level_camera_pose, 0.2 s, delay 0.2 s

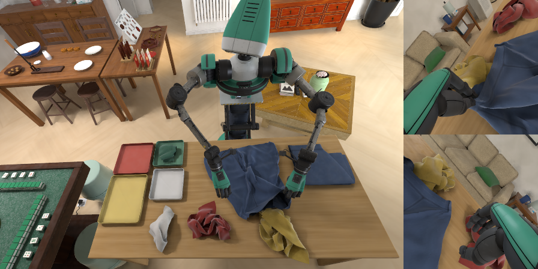R 28 971 389, 3 100 -8, 33 -8 -94, 36, tips 15 21 125, 21 72 126, 4 72 125, -13 73 122, -28 75 109. L 340 996 379, -3 100 -5, 51 5 86, 0, tips 13 -50 123, 22 -55 127, 3 -59 124, -12 -50 118, -27 -55 109. Base. Camera 1108, -7 79 61, 100 9 0
R507743347503600492533492406036t500500500i500500500m500500500r500500500l500500500 L585749345497600495551505586000t500500500i500500500m500500500r500500500l500500500 B500500500

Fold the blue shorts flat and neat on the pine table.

R507743347503600492533491406036 L580749350497600495551505586000t507470482i497525489m501512494l501502499 B518519499
